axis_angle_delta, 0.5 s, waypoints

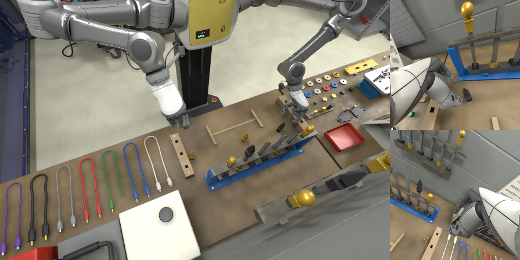R 565 -306 1200, 1 14 -99, 100 -2 1, 20, tips 14 25 134, 16 77 135, 7 47 80, -11 43 71. L 587 231 911, 11 -24 -97, -91 -42 0, 24, tips 14 -23 134, 16 -78 135, 7 -47 80, -11 -43 71. Base. Camera 879 -390 1727, -44 18 -88, 38 92 0

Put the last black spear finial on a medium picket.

right position: -2.8 -2.5 0.3; rotation: -1.00 0.07 0.03 8.1; gripper: 2.0; thumb: 0.0 0.0 0.0; index: 0.0 0.0 0.0; middle: 0.0 0.0 0.0; ring: 0.0 0.0 0.0
left position: 0.0 0.0 -0.1; thumb: 0.0 0.0 0.0; index: 0.0 0.0 0.0; middle: -0.1 0.0 0.0; ring: 0.0 0.0 0.0
base: 0.0 0.0 0.0
